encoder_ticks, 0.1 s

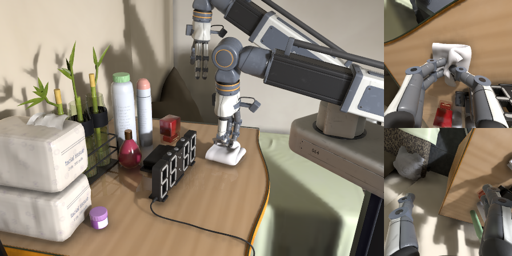R joints 57 120 77 0 -114 -124, 301 -554 185, 6 -8 -99, 39 92 -6, 126, tips 0 -75 146, 12 74 147, -12 74 147. L joints -51 101 154 8 -103 -99, 377 -282 53, -12 -7 -99, 87 47 -14, 3, tips 0 10 144, 12 -10 146, -12 -10 146. Torso joints 673. Camera 929 377 476, -50 -76 -41, -84 55 1
2695,3409,77,2048,753,636,126,0,-75,146,12,74,147,-12,74,147,1472,3202,154,2140,878,917,3,0,10,144,12,-10,146,-12,-10,146,673

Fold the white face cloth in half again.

2695,3409,77,2048,754,636,126,0,-75,146,12,74,147,-12,74,147,1463,3188,150,2141,893,925,0,0,10,143,12,-10,146,-12,-10,146,673
